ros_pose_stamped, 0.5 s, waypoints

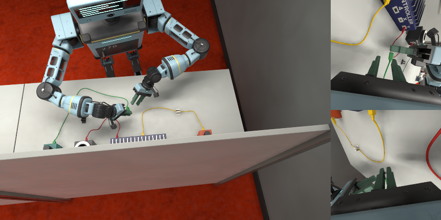R 517 -46 76, -5 67 -74, 6 -74 -67, 7. L 473 7 99, 33 -66 -68, 0 -72 70, 32. Base. Camera 1070 -32 1341, -37 14 -92, 30 95 3
right_pose: {position: {x: 0.5168, y: -0.0458, z: 0.0759}, orientation: {x: -0.933, y: -0.036, z: 0.013, w: 0.357}}
right_gripper: {position: 0.0067}
left_pose: {position: {x: 0.4728, y: 0.0068, z: 0.0986}, orientation: {x: 0.914, y: 0.065, z: 0.154, w: 0.370}}
left_gripper: {position: 0.0317}
base: {forward: 0.0000, left: 0.0000, turn_left: 0.000}

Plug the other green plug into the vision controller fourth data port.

right_pose: {position: {x: 0.5266, y: -0.0400, z: 0.0654}, orientation: {x: -0.923, y: -0.003, z: -0.002, w: 0.385}}
right_gripper: {position: 0.0000}
left_pose: {position: {x: 0.4807, y: -0.0127, z: 0.0830}, orientation: {x: 0.911, y: 0.066, z: 0.157, w: 0.376}}
base: {forward: 0.0000, left: 0.0001, turn_left: 0.000}
